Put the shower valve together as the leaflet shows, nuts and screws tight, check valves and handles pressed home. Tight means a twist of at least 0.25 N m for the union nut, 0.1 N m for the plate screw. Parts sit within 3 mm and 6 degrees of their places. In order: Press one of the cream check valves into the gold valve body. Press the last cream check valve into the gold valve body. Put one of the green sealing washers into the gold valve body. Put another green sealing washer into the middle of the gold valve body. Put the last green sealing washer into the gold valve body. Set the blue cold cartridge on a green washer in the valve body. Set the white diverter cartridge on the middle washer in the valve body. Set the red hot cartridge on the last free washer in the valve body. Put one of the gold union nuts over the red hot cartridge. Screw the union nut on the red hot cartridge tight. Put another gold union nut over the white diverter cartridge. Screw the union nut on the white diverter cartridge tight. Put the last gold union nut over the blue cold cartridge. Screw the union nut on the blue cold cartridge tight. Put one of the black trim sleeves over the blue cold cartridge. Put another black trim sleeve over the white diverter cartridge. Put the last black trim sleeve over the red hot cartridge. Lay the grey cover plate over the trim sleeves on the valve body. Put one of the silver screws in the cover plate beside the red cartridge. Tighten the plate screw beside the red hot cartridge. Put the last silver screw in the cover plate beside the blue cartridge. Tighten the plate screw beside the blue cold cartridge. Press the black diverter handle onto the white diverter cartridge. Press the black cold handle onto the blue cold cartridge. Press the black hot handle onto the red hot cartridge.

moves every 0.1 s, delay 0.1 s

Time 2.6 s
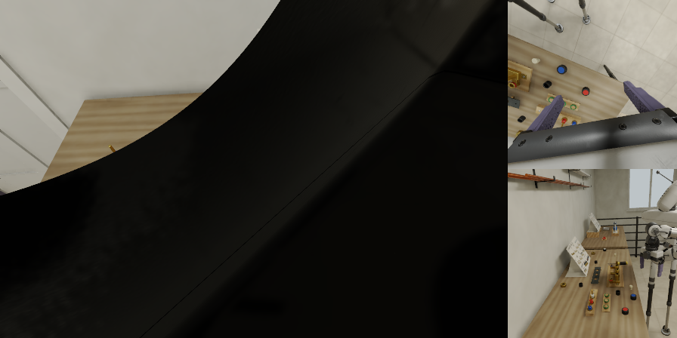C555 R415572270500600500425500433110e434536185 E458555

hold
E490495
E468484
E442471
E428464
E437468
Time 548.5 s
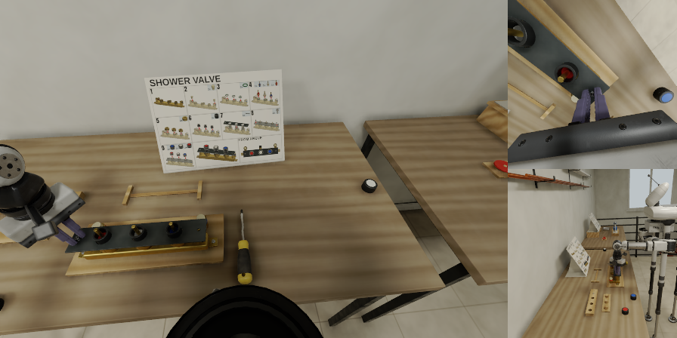C547 R401617307499600500448500415010e415563218 E494547

R500500500500528500500
R500500500500516500500
hold
hold
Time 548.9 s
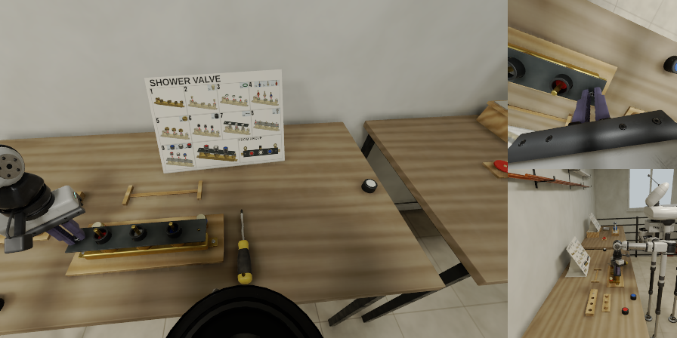C547 R401617307499600500421500439010e414565218 E494547

R500500500500500500514
R500500500500500500508
hold
hold
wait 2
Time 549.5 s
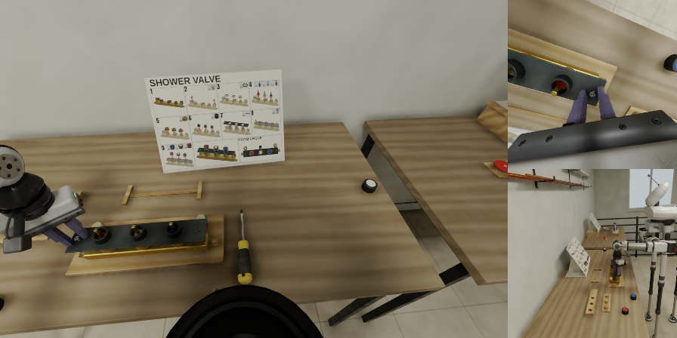C547 R401617307499600500420500440021e414565218 E494547

hold
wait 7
R500500500500494500500
R500500500500482500500
R500500500500472500500
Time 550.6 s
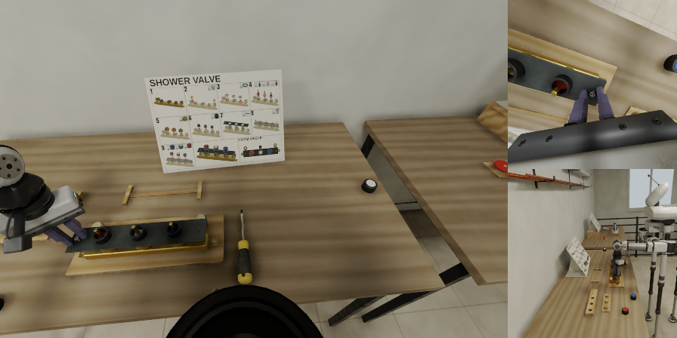C547 R401617307499600500422500438018e414565218 E494547

R500500500500467500500
R500500500500467500500
R500500500500467500500
R500500500500467500500
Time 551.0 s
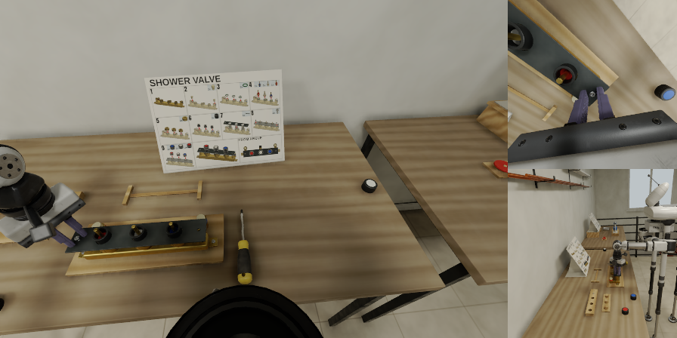C547 R401617307499600500454500411018e415563218 E494547

R499500500500467500500
R499500500500467500500
R500500501500467500500
R500500501501466500500
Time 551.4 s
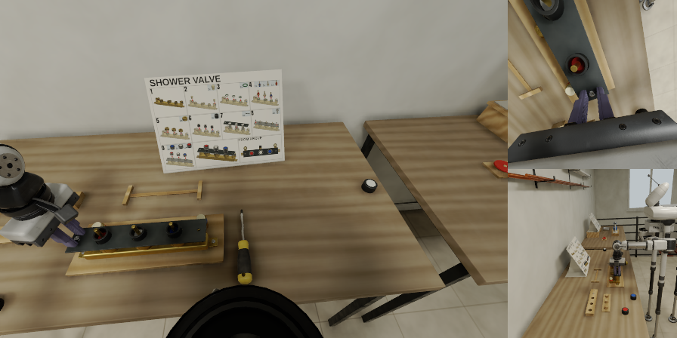C547 R401617307499600500493499400018e415560218 E494547

R500500500501466500500
R500500499500467500500
R501499500500467500500
R501500501500467500500
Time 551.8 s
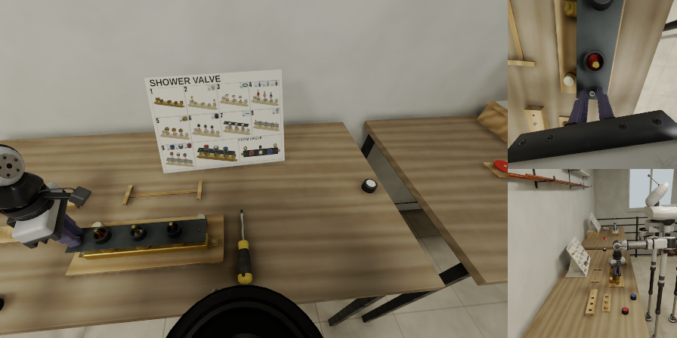C547 R401617307499600500544500410018e416558218 E494547

R500500500500467500500
R500500500500467500500
R500500500500467500500
R500500500500473500500
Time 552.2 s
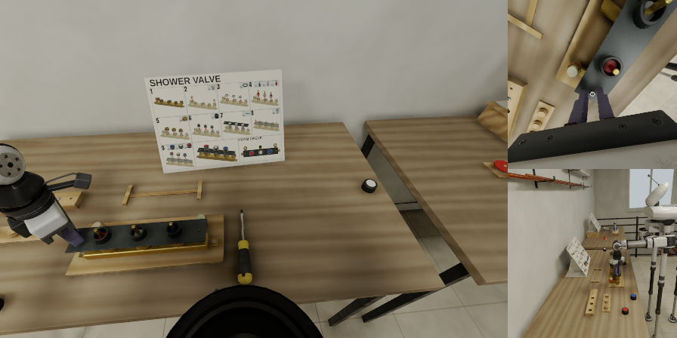C547 R401617307500600499576500435018e416555219 E494547

R500500500500485500500
hold
R500500500
hold
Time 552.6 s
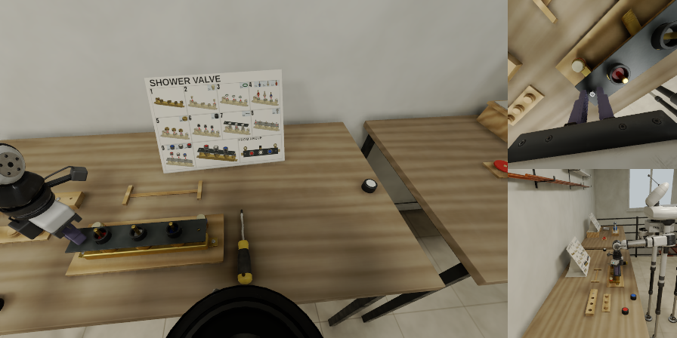C547 R401617307500600499592500461018e417553219 E494547

hold
hold
hold
R500500500500500500483
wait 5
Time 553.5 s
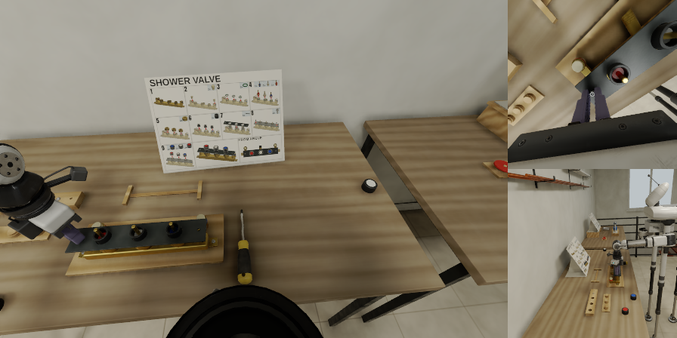C547 R401617307500600499592500461010e417553219 E494547

hold
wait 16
R500500500500507500500
R500500500500521500500
R500500500500534500500
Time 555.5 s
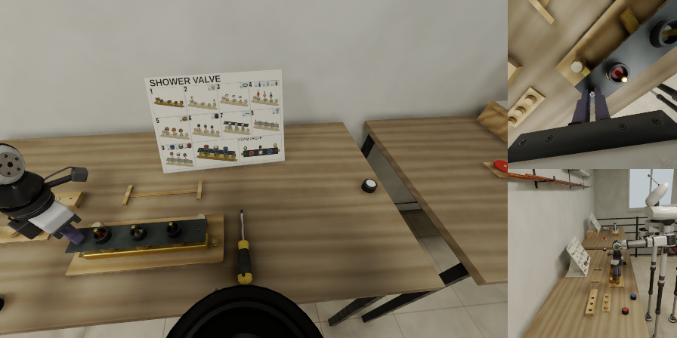C547 R401617307500600499589500455010e417553219 E494547

R500500500500539500500
R500500500500540500500
R500500500500540500500
R500500499500540500500
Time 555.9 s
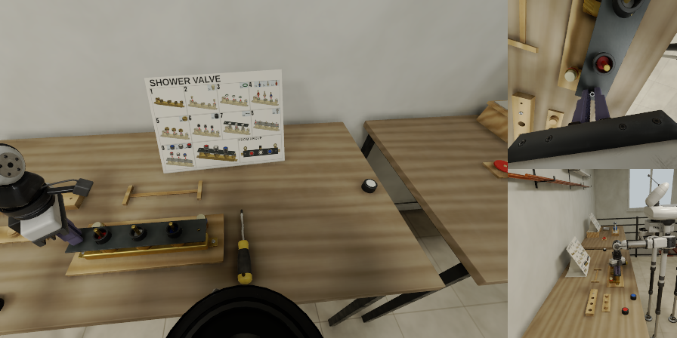C547 R401617307500600499559500419010e416557218 E494547

R500500499500540500500
R500500499500540500500
R500500500500540500500
R500500500500540500500
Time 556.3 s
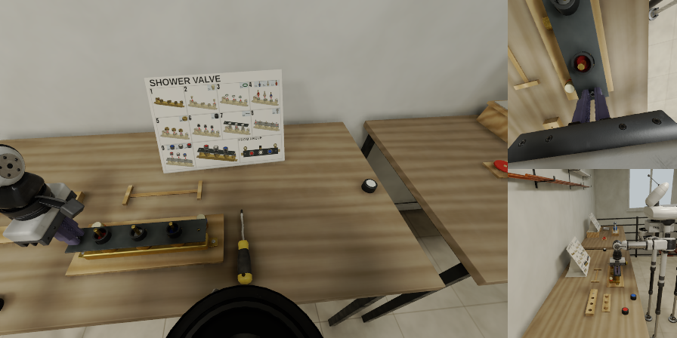C547 R401617307499600500507500400010e415560218 E494547

R500500500500540500500
R499500500500540500500
R499500500500540500500
R499500500500540500500
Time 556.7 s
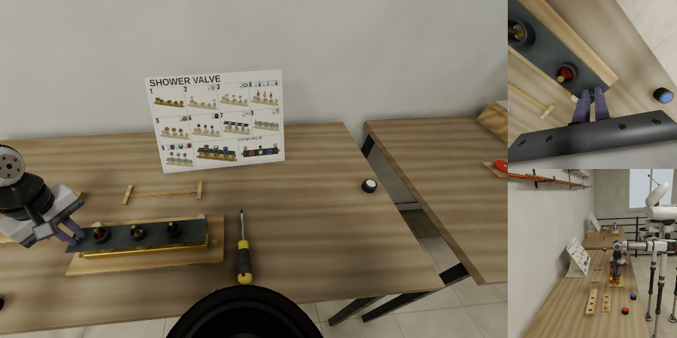C547 R401617307500600500447500415010e415563218 E494547

R500500500500533500500
R500500500500518501500
hold
hold
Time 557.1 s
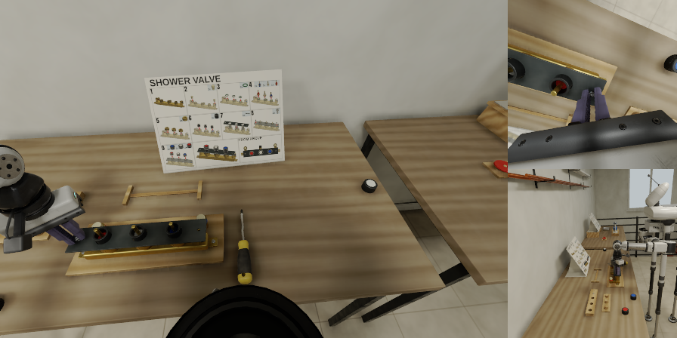C547 R401617307499600500420500440010e414565218 E494547

R500500500500500500514
R500500500500500500507
hold
hold
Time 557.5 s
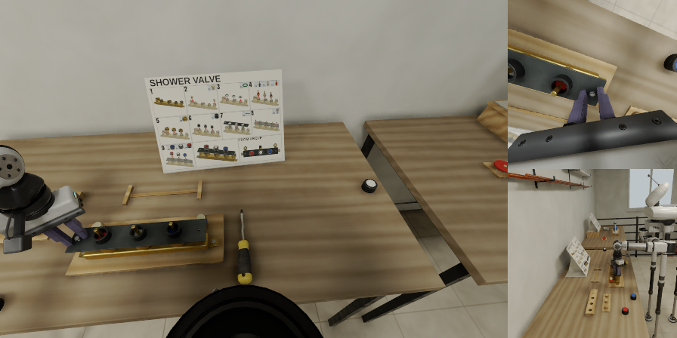C547 R401617307499600501420500440023e414565218 E494547

hold
hold
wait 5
R500500500500494500500
R500500500500482500500
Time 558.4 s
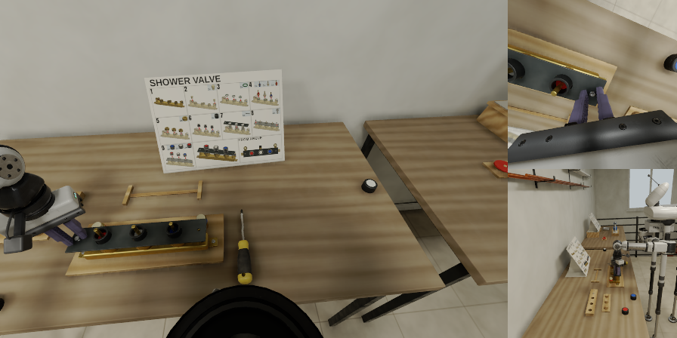C547 R401617307499600501420500440017e414565218 E494547

R500500500500472500500
R500500500500467500500
R500500500500467500500
R500500500500467500500
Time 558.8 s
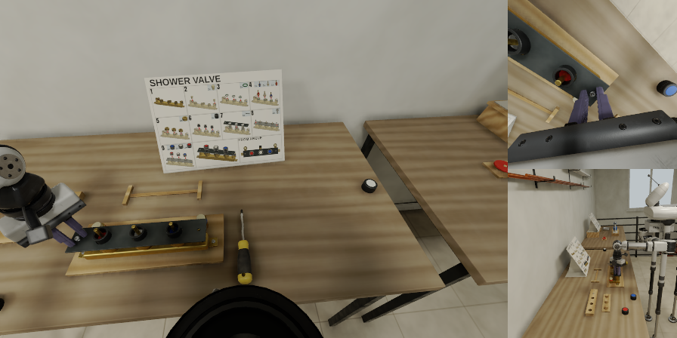C547 R401617307499600500444500417017e415564218 E494547

R500500500500467500500
R500500500500467500500
R499500500500467500500
R499500500500472500500
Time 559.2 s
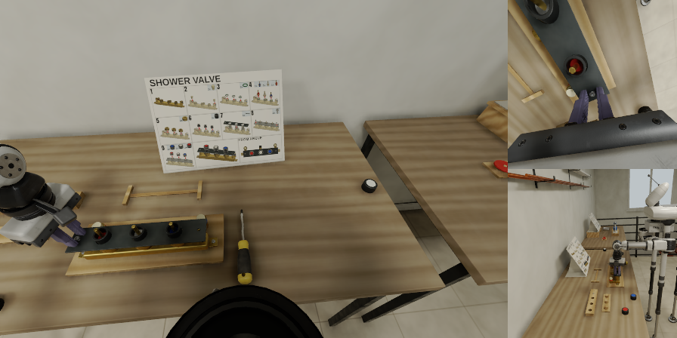C547 R401617307499600499493499400017e415561218 E494547

R500500500
R501500500501495500500
hold
R500500500500500500500
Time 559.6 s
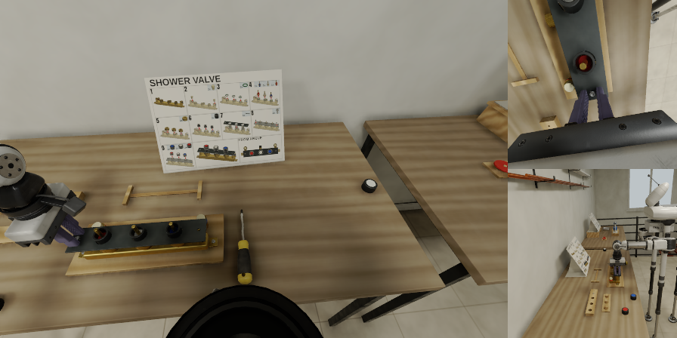C547 R401617307499600500513500401017e415560218 E494547

hold
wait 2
R500500500500500500483
hold
hold
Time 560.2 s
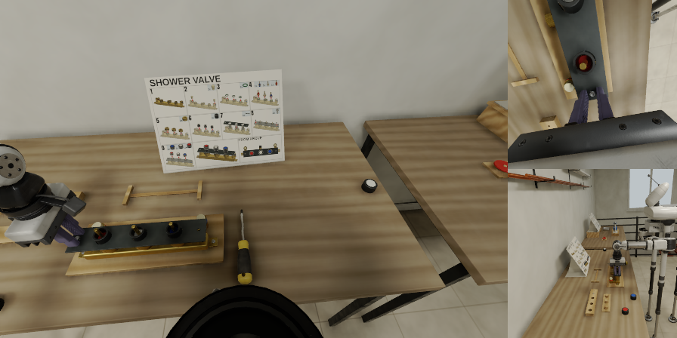C547 R401617307499600500512500401017e415560218 E494547

hold
hold
hold
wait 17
R500500500500506500500
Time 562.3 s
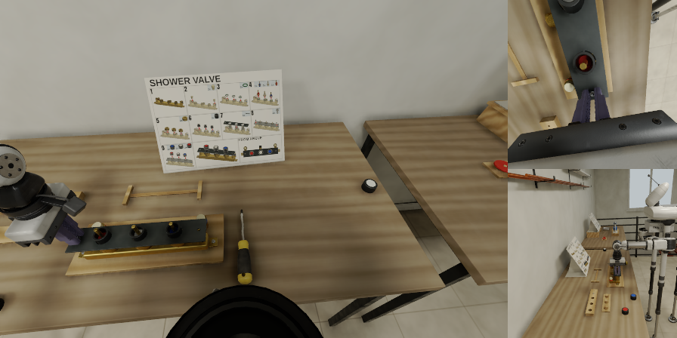C547 R401617307499600500512500401010e415560218 E494547

R500500500500518500500
R500500500500529500500
R500500500500533500500
R500500500500533500500
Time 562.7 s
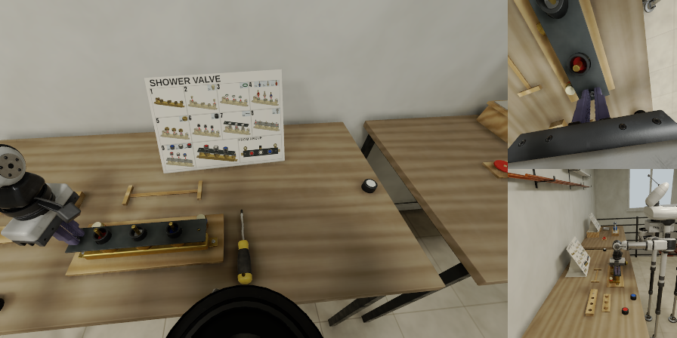C547 R401617307499600500491500400010e415561218 E494547

R500500500500533500500
R500500500500533500500
R500499500500533500500
R500499500500533500500
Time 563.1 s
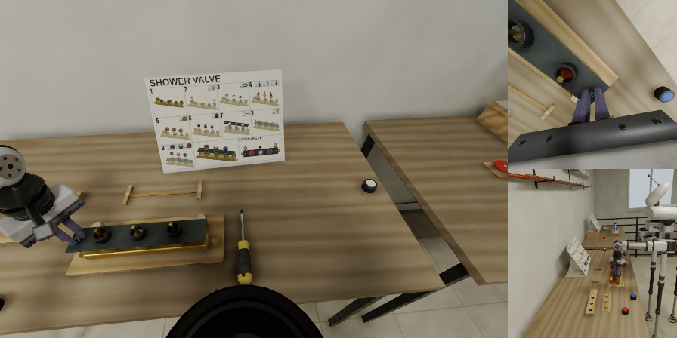C547 R401617307499600500447500415010e415564218 E494547

R500499500500528500500
R500499500500516500500
hold
hold
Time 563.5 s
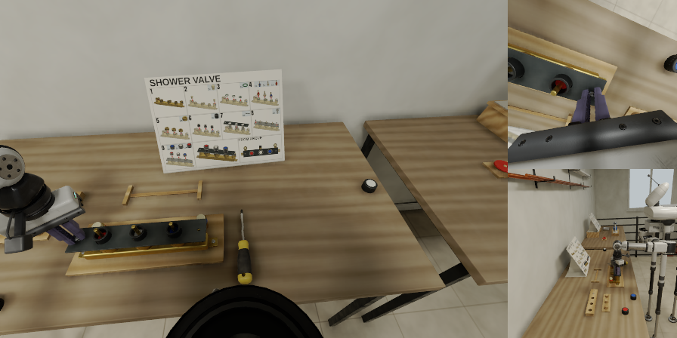C547 R401617307499600501420500440010e414565218 E494547

R500500500500500500514
R500500500500500500508
hold
hold
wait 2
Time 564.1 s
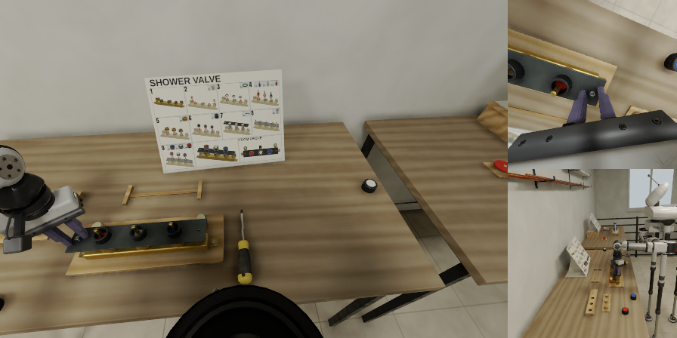C547 R401617307499600501420500440017e414566218 E494547

hold
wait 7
R500500500500494500500
R500500500500482500500
R500500500500472500500
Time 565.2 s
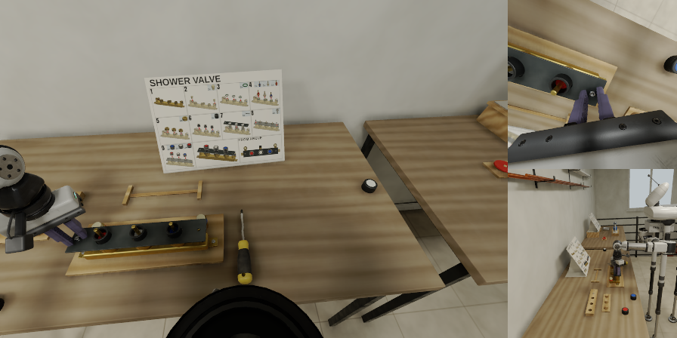C547 R401617307499600501423500436018e414565218 E494547

R500500500500467500500
R500500500500467500500
R500500500500467500500
R500500500500467500500
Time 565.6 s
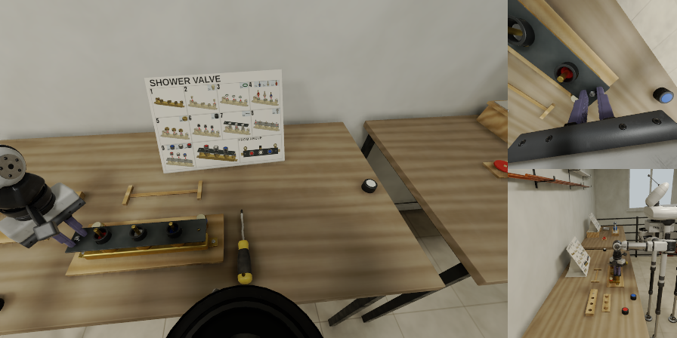C547 R401617307499600500453500412018e415563218 E494547

R500500500500467500500
R500500500500467500500
R500500500500467500500
R500500500500466500500
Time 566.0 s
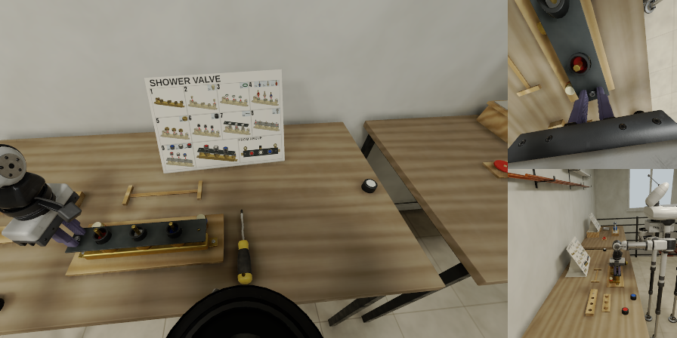C547 R401617307499600499504499400018e415561218 E494547

R500500500501466500500
R500499500501467500500
R500499499500467500500
R500500500500467500500
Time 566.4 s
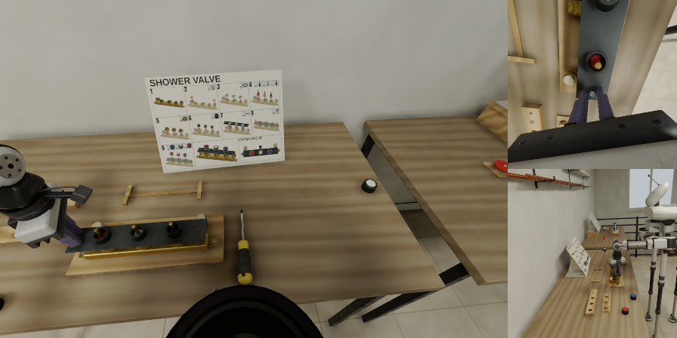C547 R401617307499600500548500412018e416558218 E494547

R500501500500467500500
R500500500500467500500
R500499500500467500500
R500500501500473500500
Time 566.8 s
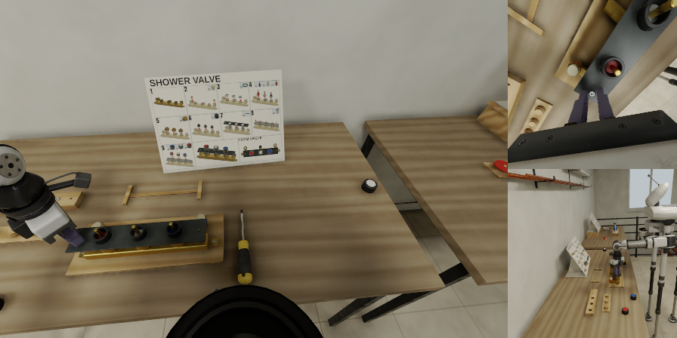C547 R400617307499600499582500443018e416555219 E494547

R500500500500485500500
hold
hold
hold
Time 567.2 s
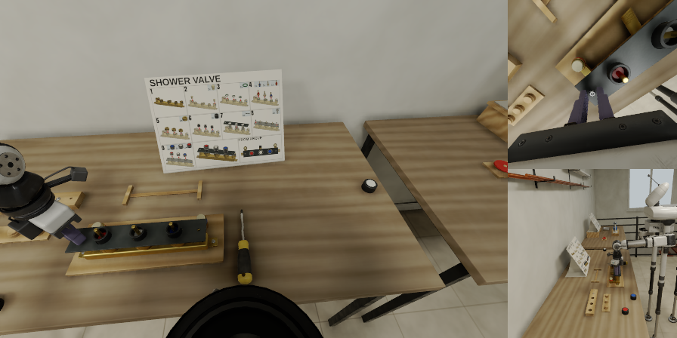C547 R401617307500600499592500460018e417554219 E494547

hold
hold
hold
R500500500500500500483
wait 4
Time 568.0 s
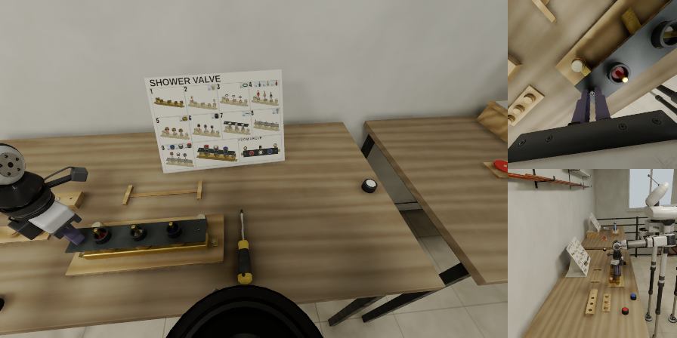C547 R401617307500600499592500460010e416554219 E494547

hold
hold
hold
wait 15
R500501500500507500500
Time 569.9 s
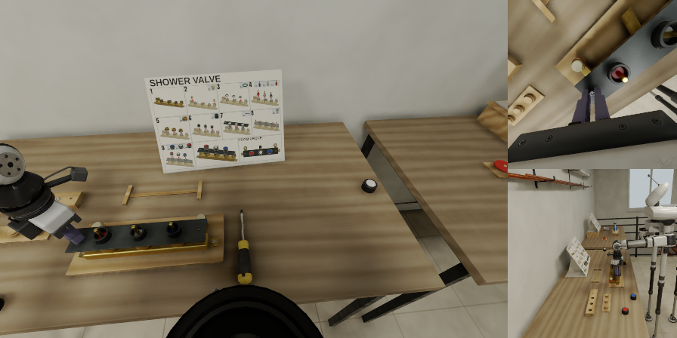C547 R400617307500600499592500460009e416554219 E494547

R500501500500521500500
R500501500500534500500
R500500500500539500500
R500500500500540500500
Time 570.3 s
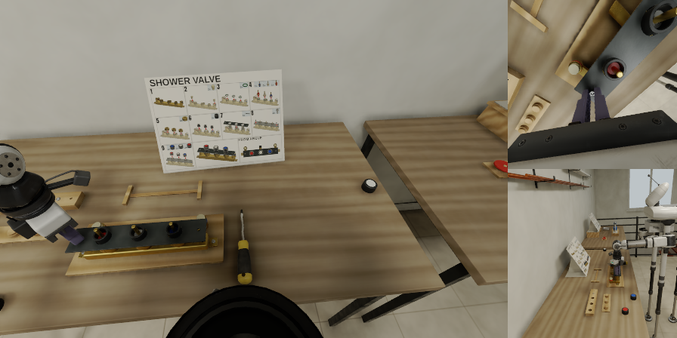C547 R400617307499600499583500444009e416555219 E494547

R500500500500540500500
R500500500500540500500
R500500500500540500500
R500500500500540500500
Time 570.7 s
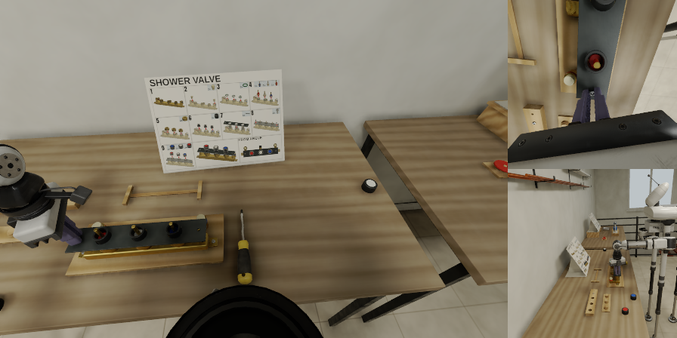C547 R401617307499600500541500409009e415559218 E494547

R500500500500540500500
R500500500500540500500
R500500500500540500500
R500500500499540500500
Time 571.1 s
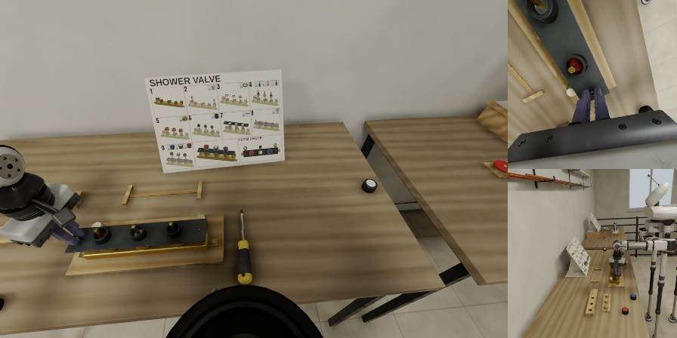C547 R401617307499600500479500402009e415562218 E494547

R500500500499540500500
R500500500500540500500
R500500500500533500500
R500500500500519500500
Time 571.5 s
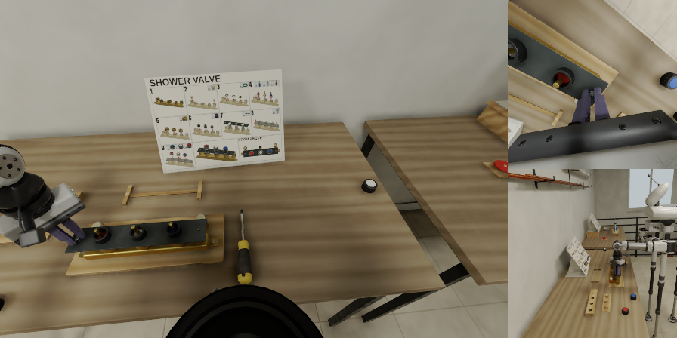C547 R401617307499600500430500428009e414565218 E494547

hold
hold
R500500500500500500515
R500500500500500500508
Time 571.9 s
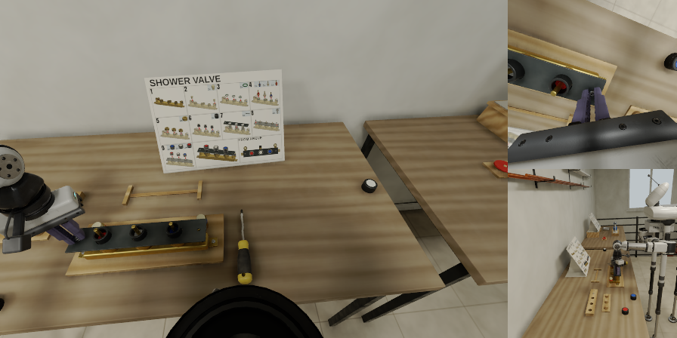C547 R401617307499600501419500441009e414566218 E494547

hold
hold
hold
hold
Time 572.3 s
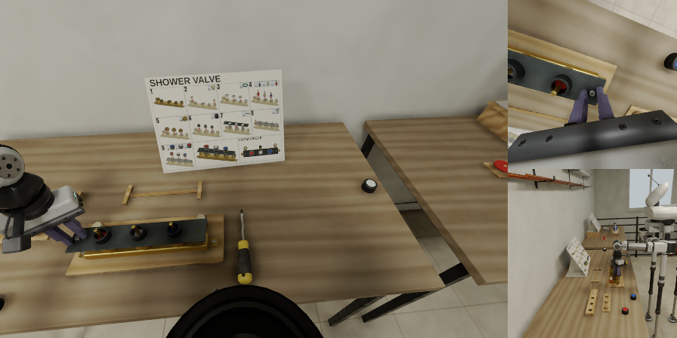C547 R401617307499600501419500441020e414566218 E494547

hold
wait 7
R500500500500494500500
R500500500500482500500
R500500500500472500500
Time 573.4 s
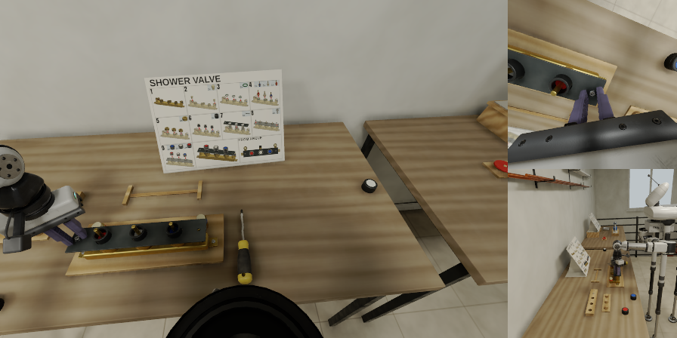C547 R401617307499600501421500439017e414565218 E494547

R500500500500467500500
R500500500500467500500
R500500500500467500500
R500500500500467500500
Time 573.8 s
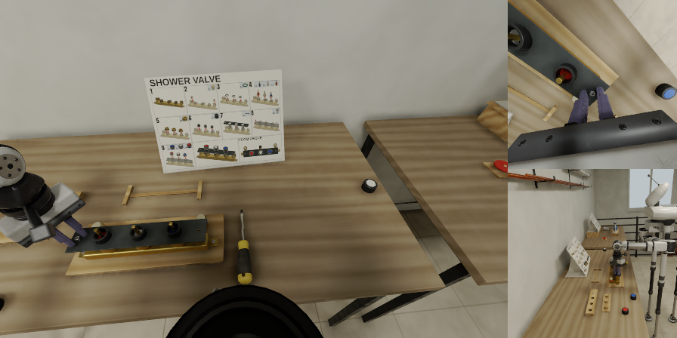C547 R401617307499600500453500412017e415563218 E494547

R500500500500466500500
R500500500500467500500
R500500499500473500500
R500500499501485500500
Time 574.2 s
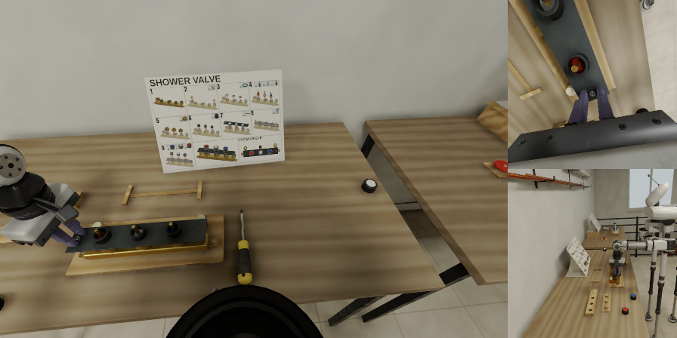C547 R401617307499600500498500400017e415561218 E494547

hold
hold
R500500501
hold
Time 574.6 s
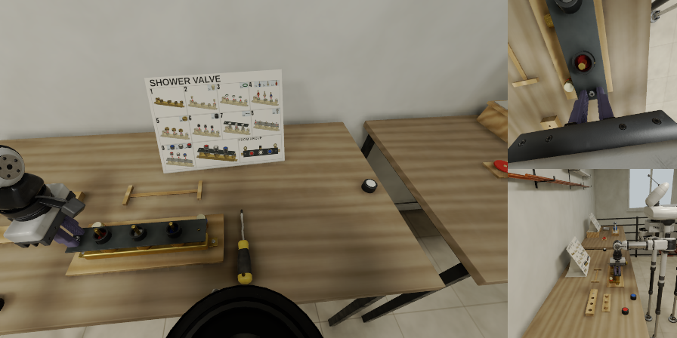C547 R401617307499600500511500401017e415560218 E494547

hold
hold
R500500500500500500483
hold
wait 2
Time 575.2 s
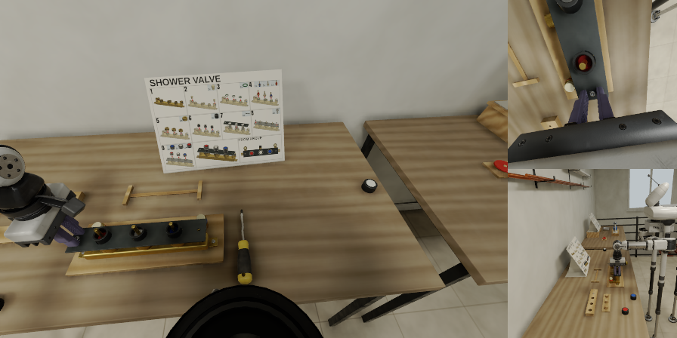C547 R401617307499600500511500401015e415560218 E494547

hold
hold
hold
hold
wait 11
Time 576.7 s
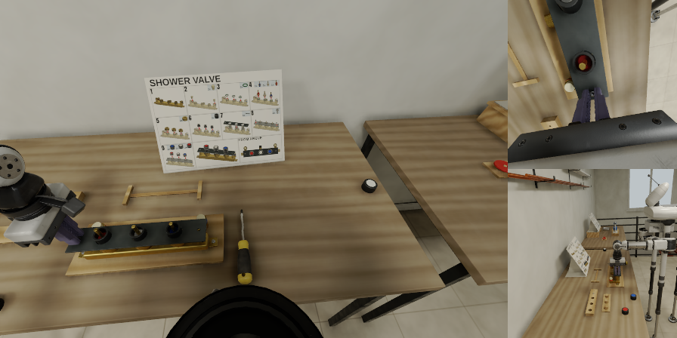C547 R401617307499600500511500401009e415560218 E494547

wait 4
R500500500500506500500
R500500500500518500500
R500500500500528500500
R500500500500532500500
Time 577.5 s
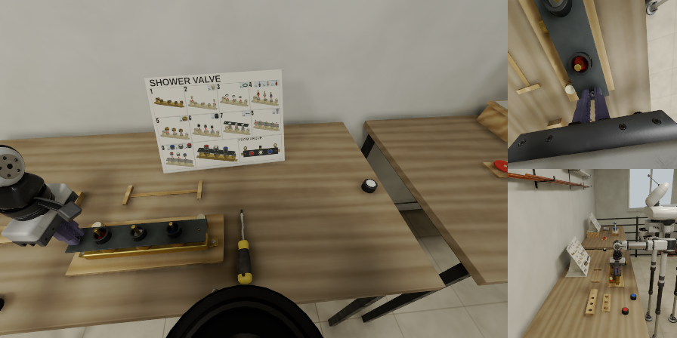C547 R401617307499600500495500400009e415561218 E494547

R500500500500533500500
R500500500500533500500
R500500500500534500500
R500500500500534500500
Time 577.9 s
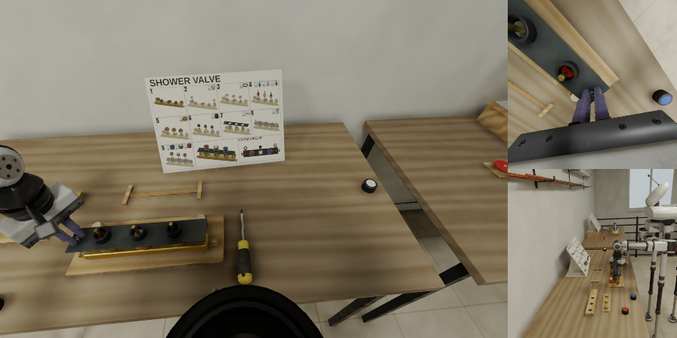C547 R401617307499600501451500413009e415563218 E494547

R500500500500533500500
R500500500500527501500
R500500500500515501500
hold
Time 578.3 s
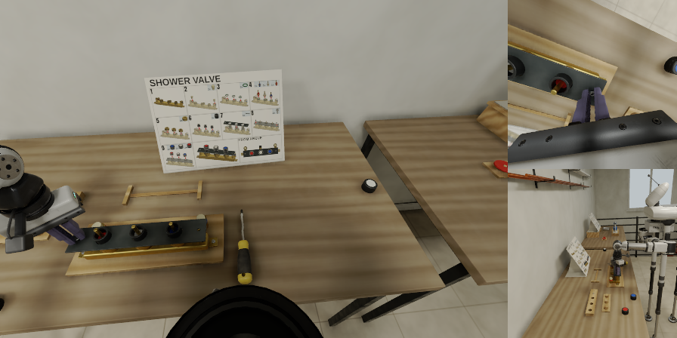C547 R401617307499600501420500440009e414566218 E494547

hold
R500500500500500500515
R500500500500500500508
hold
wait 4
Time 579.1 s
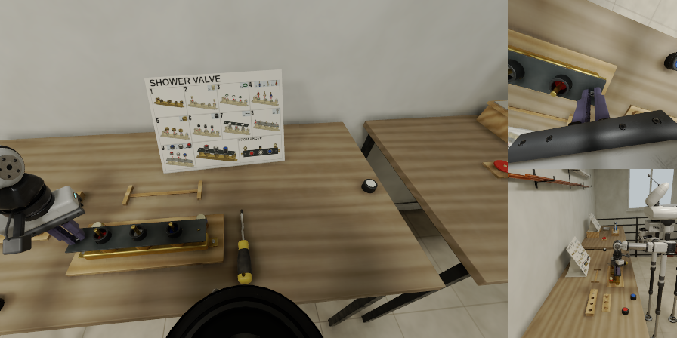C547 R401617307499600501419500441009e414566218 E494547

hold
hold
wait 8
R500500500500494500500
R500500500500482500500
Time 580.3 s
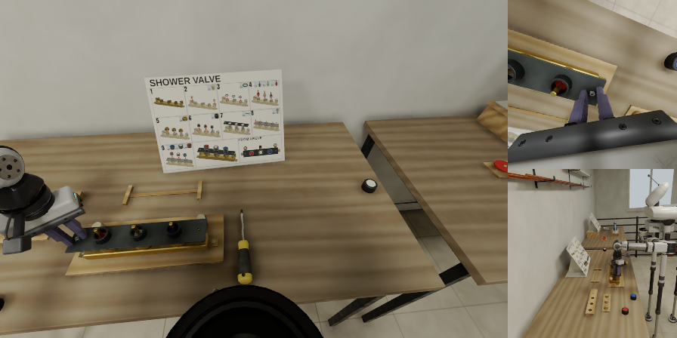C547 R401617307499600501419500441017e414566218 E494547

R500500500500472500500
R500500500500467500500
R500500500500467500500
R500500500500467500500
